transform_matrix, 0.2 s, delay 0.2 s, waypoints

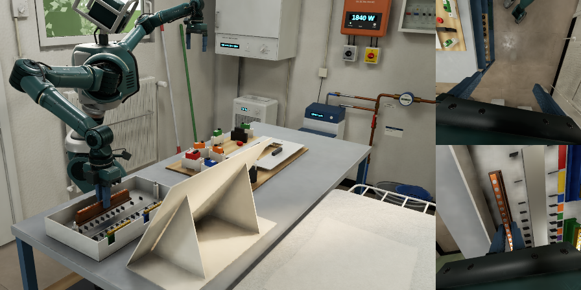R 66 -615 37, 0 0 -100, 74 -67 0, 13. L 447 343 392, 0 0 -100, -57 82 0, 110. Base. Camera 210 -1740 624, 16 93 -34, 99 -16 4
right matrix: 0.672 0.741 0.000 0.066 0.741 -0.672 -0.005 -0.615 -0.004 0.003 -1.000 0.037; gripper: 0.013
left matrix: -0.819 -0.574 -0.001 0.447 -0.574 0.819 -0.003 0.343 0.002 -0.002 -1.000 0.392; gripper: 0.110
base: 0.000 0.000 0.000

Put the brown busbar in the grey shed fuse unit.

right matrix: 0.671 0.741 0.000 0.066 0.741 -0.671 -0.004 -0.615 -0.003 0.003 -1.000 0.028; gripper: 0.007
left matrix: -0.824 -0.566 -0.005 0.447 -0.566 0.824 -0.001 0.342 0.004 0.002 -1.000 0.392
